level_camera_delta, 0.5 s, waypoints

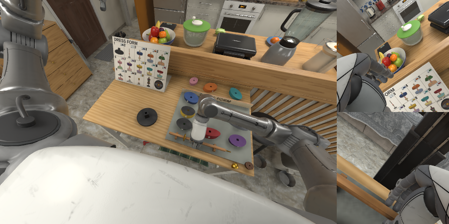R 154 618 186, 0 100 0, -32 0 -95, 22, tips 15 32 134, 26 70 135, 7 69 135, -10 44 72. L -184 134 532, 0 100 0, -31 0 -95, 104, tips 9 10 133, 25 -112 135, 7 -113 135, -11 -113 131. Base. Camera 658, 0 86 52, 100 0 0

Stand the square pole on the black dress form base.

R500500500500500500484t501512498i499489498m500491498r500500499 L500500500 B500500500
